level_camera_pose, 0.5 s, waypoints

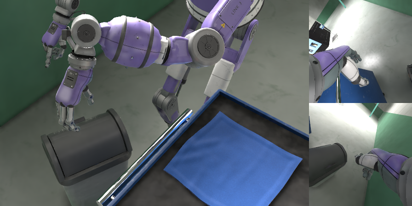R -369 994 1159, 0 100 0, -62 0 -79, 0, tips 44 83 87, 21 110 122, 5 34 98, -9 33 101. L -186 751 655, 19 98 4, 55 -14 82, 68, tips 15 -5 124, 21 -88 126, 4 -89 125, -12 -89 122. Camera 1686, 1 74 68, 100 -1 0
R408749540500600500438500421000t500500500i500500500m500500500r500500500 L454688414519598504555486582068t500500500i500500500m500500500r500500500

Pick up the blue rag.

Rt500500501m500494485r501491485 L472671396527596505551481584044t500483499i500511499m500510500r500508500
